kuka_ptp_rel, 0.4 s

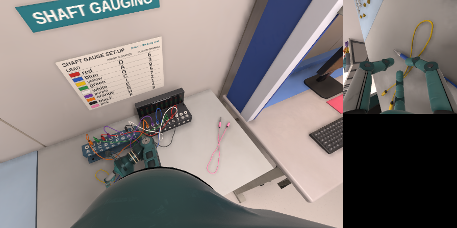R joints -5 9 64 81 -112 71, 301 221 915, -37 65 -67, 32 -59 -74, 30, tips 0 -24 152, 20 12 152, -20 12 153. Torso joints 823. Base. Camera 100 -14 1706, 55 -11 -83, -20 -98 0

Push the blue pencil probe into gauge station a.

PTP_REL {A1 -5.07, A2 4.62, A3 -14.34, A4 -0.32, A5 3.05, A6 -9.88}
GRIP(30.1)
